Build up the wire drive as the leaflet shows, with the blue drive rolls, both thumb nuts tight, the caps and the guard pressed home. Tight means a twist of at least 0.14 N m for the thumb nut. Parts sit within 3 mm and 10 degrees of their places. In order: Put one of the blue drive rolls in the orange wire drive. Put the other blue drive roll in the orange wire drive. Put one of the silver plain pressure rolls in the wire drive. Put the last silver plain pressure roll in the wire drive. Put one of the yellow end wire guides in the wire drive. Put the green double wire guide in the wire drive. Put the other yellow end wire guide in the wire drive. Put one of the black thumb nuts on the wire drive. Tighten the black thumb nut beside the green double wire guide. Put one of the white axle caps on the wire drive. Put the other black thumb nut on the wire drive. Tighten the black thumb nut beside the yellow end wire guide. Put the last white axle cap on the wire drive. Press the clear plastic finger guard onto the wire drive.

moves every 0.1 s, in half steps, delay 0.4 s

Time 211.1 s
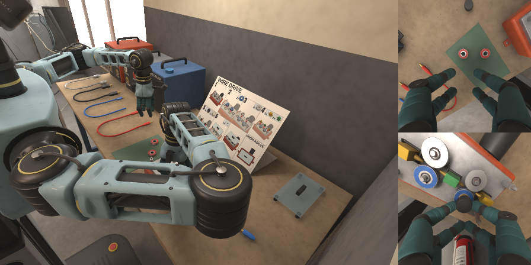C536 R488628365498599488594498465020t518482631i519517631m481506627r481494627e512566300 L451613442500600500503500400028t519522631i519478631m481479631r481522631e379568466

R496500505500556500500i497486495
R496500505500554500500i497486495
R497500507500554500500i497486495
R499498506500554500500i497486495
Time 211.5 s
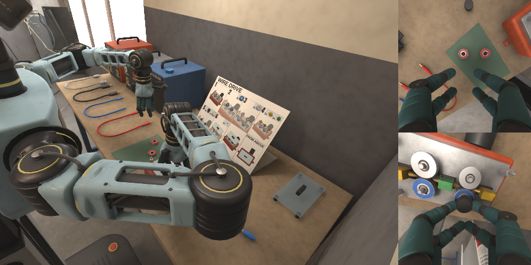C536 R487628365494599489579498439020t519482631i519518631m481506627r481494627e512565300 L451613442500600500503500400028t519522631i519478631m481479631r481522631e379568466

R499500506502546499500i497486494
R501500504502538499500i497486494
Ri497486494
R503500500499512498500i497485495
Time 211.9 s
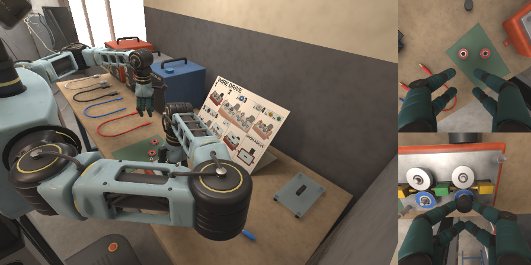C536 R486628366491599491560498420020t519482631i519518631m481506627r481494627e512565299 L451613442500600500503500400028t519522631i519478631m481479631r481522631e379568466

Ri497486495
Ri497486495
Ri497485495
Ri497485494
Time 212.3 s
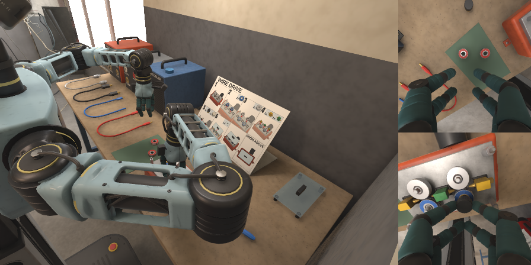C536 R485628367489599493543498410020t519482630i519518631m481506627r481494627e512566298 L451613442500600500503500400028t519522631i519478631m481479631r481522631e379568466

R503498498502504499500i497485494
R502498499502512499500i497485494
R501498502500524500500i497485495
R501498502500538500500i497486495
R502498503500546500500i497486495
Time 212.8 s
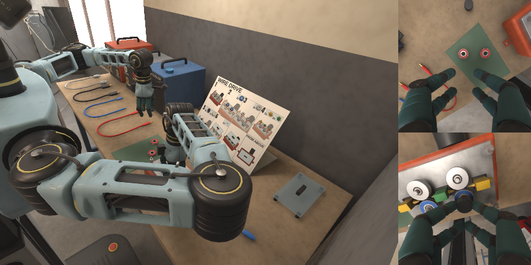C536 R485628367490599492542497409020t519482630i519518631m481506627r481494627e512566299 L451613442500600500503500400028t519522631i519478631m481479631r481522631e379568466

R501498504502552499500i497486494
R502498503502554499500i497486494
R504498505502554499500i497486494
R504498505500554500500i496486495e498494494
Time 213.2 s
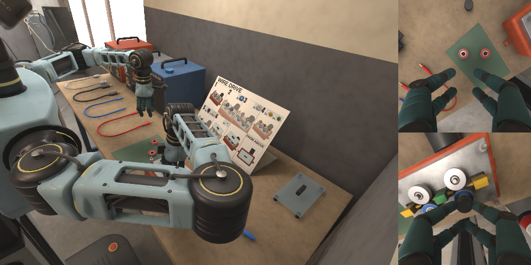C536 R485628368488599494525497403020t519482630i519518631m481506627r481494627e512566298 L451613442500600500503500400028t519522631i519478631m481479631r481522631e379568466

R504498505500554500500i496486495
R505498504500554500500i496486495
R505498504500556500500i496486495
R507500503499556498500i496486495
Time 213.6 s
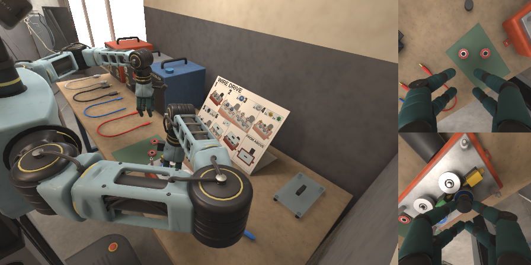C536 R485628369487599498499498400020t519482630i519518631m481506627r481494627e512566297 L451613442500600500503500400028t519522631i519478631m481479631r481522631e379568466

R508500504499554498500i496486495
R508498504499554498500i496486495
R507498503502554499500i496485494
R507498503502554499500i496485494
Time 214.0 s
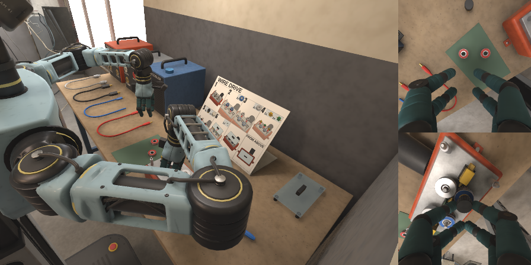C536 R485628371487599502466498406020t519482630i519518631m481506627r481494627e512566295 L451613442500600500503500400028t519522631i519478631m481479631r481522631e379568466

R508498501500554500500i496485494
R508498501500554500500i496485494
R508498501500556500500i496485494e499496496
R508498501500554500500i496485494
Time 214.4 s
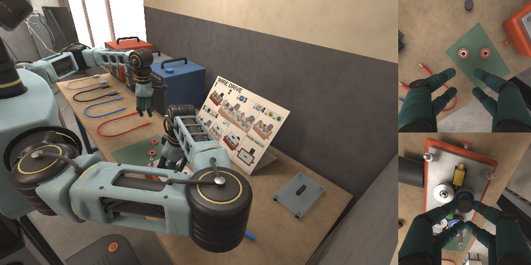C536 R486628372489599506439498421020t519482630i519518631m481506627r481494627e511566295 L451613442500600500503500400028t519522631i519478631m481479631r481522631e379568466

R509498499499554498500i496485494
R506498498499554498500i496484494
R506498498500554497500i496484494
R508498497502554499500i496484494
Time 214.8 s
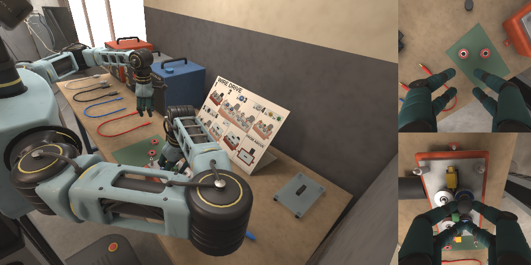C536 R486628373490599509420497440020t519483630i519518631m481506627r481494627e511566294 L451613442500600500503500400028t519522631i519478631m481479631r481522631e379568466

R508498497500554500500i496484494
R508498497500554500500i496484494e499494498
R508500497500554500500i496484494
R506498495499554498500i496484494
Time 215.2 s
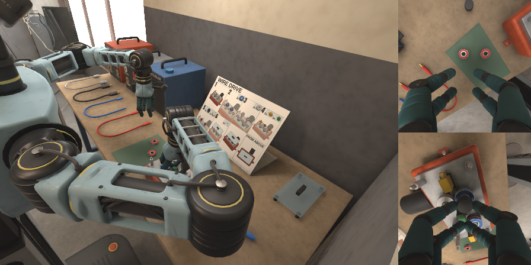C536 R488628374494599511405498470019t519483630i519518631m481506627r481494627e511566293 L451613442500600500503500400028t519522631i519478631m481479631r481522631e379567466

R506498495499554498500i496484494
R506498495500554500500i496484494
R507498493500554500500i496484494
R507498493500554500500i496484494
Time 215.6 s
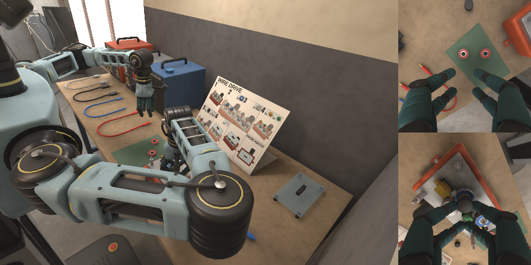C536 R489628374497599513400497496019t519483630i519518631m481506627r481494627e511565293 L451613442500600500503500400028t519522631i519478631m481479631r481522631e379568466

R507498493500554500500i496484494
R506498491500554500500i496484494
R506498491500554500500i496484494
R504498492499550498500i496484494
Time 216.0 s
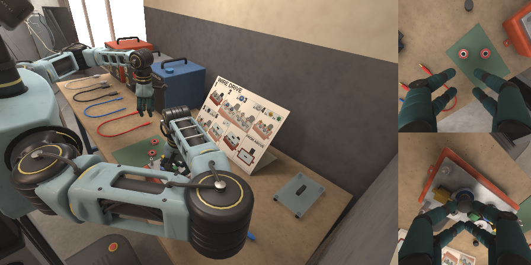C536 R490628374501599513403497526019t519483630i519518631m481506627r481494627e511565293 L451613442500600500503500400028t519522631i519478631m481479631r481522631e379568466

R503498493499542498500i496484494e502492506
R503498493499530498500i496484494
Ri496484494
Ri496484494
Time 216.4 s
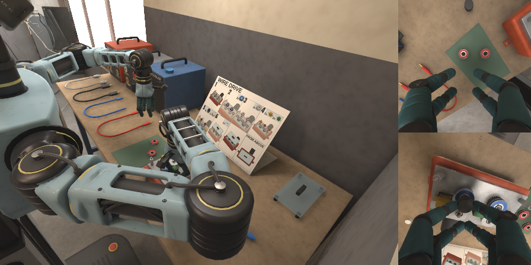C536 R492628373504599512416497554019t519483630i519519631m481506627r481494627e511565293 L451613442500600500503500400028t519522631i519478631m481479631r481522631e379568466

Ri496484494
Ri496484494
Ri496484494
Rt500507498i497488496m500497499r500503499
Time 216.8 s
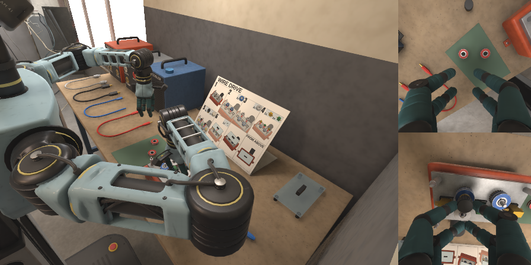C536 R492628373507599511426498567019t519483630i519518631m481506627r481494627e511565293 L451613442500600500503500400028t519522631i519478631m481479631r481522631e379568466

Rt500502500i499496499m500499500r500501500
R498496497t500499500i500501500m500501500r500499500
R498494497t500497500i500503500m500503500r500497500
R496492498500496500500t500495500i500504500m500505500r500495500
R496492501500484500500t500491500i500507499m500513502r500486502
R495492504500466500500t500494500m500514503r500485503
R494494505500440500500i500503500m500513503r500487503
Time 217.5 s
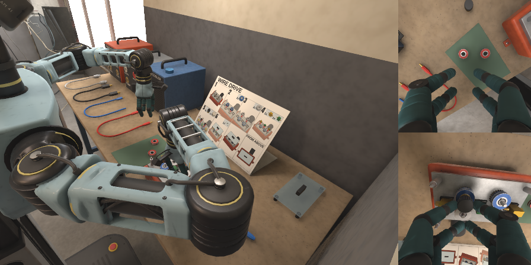C536 R492627373507599511426498567024t519481631i519521631m481508627r481492627e511564293 L451613442500600500503500400028t519522631i519478631m481479631r481522631e379568466

R489496505500420500500
R486498505500406500500i500499500m500505501r500496501
R485498503500400500500i500499500
R483498500500398500500r500498500e500496500
